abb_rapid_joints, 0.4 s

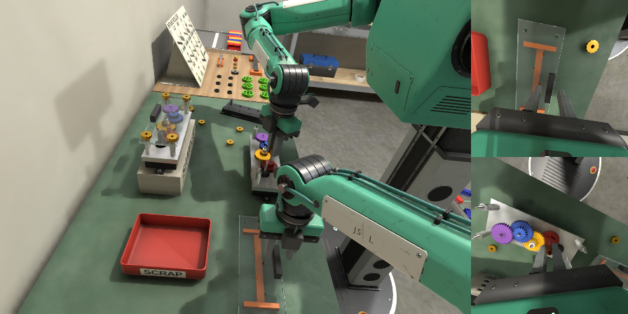R joints 73 13 -99 115 69 -85 69, 378 39 104, 0 0 -100, -57 82 0, 12. L joints 52 72 -85 127 61 -73 149, 383 334 58, 0 0 -100, -100 0 0, 34. Torso joints 711. Base. Camera 519 657 552, -5 -79 -62, -99 -2 10
T_ROB_R: MoveAbsJ [72.8,13.5,-99.4,115.1,69.0,-85.3,69.3], vmax, fine, tool0;
T_ROB_R: g_MoveTo 11.9;
T_ROB_L: MoveAbsJ [51.9,72.1,-84.6,127.2,61.2,-72.9,148.8], vmax, fine, tool0;
T_ROB_L: g_MoveTo 34.4;
Set_torso [710.5];
Set_base [0.0,0.0,0.0];

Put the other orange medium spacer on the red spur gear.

T_ROB_R: MoveAbsJ [72.5,13.3,-99.6,114.7,68.7,-85.2,69.2], vmax, fine, tool0;
T_ROB_R: g_MoveTo 0.0;
